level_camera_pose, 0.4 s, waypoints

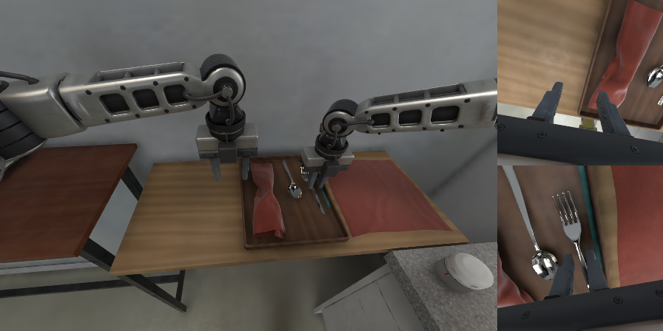R 189 406 334, 0 100 0, 100 0 8, 18. L -40 314 286, 0 100 0, 100 0 8, 50. Base. Head -5 45. Camera 444, 0 71 71, 100 0 0
R547601334500600500600500508018 L490578322500600500600500508050 B500500500 E500500

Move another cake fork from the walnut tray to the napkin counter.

R547606334500600500600500508018
